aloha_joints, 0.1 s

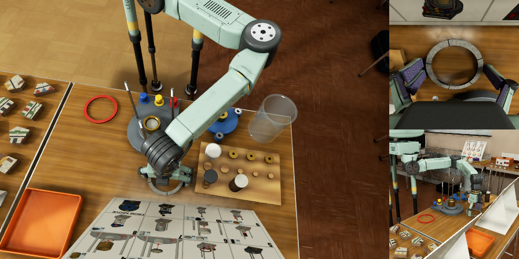R joints -60 94 97 101 87 83 139, 729 88 763, 0 0 -100, 0 -100 0, 120. Torso joints 613. Base. Camera 883 134 1457, -43 4 -90, -8 99 8
[-1.050, 1.644, 1.689, 1.768, 1.523, 1.440, 2.429, 1.00, 0.613, 0.000, 0.000, 0.000]

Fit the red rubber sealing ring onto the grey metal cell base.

[-1.050, 1.648, 1.684, 1.769, 1.518, 1.444, 2.429, 1.00, 0.613, 0.000, 0.000, 0.000]
